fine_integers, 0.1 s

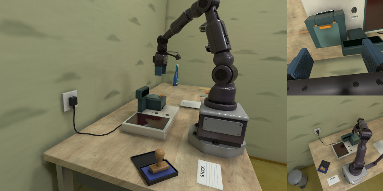R 324 -195 278, 0 0 -100, 0 100 0, 94. Camera 71 758 386, 34 -91 -25, -93 -36 4
32408,-19515,27795,19,-31406,-24,9400

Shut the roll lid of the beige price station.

done
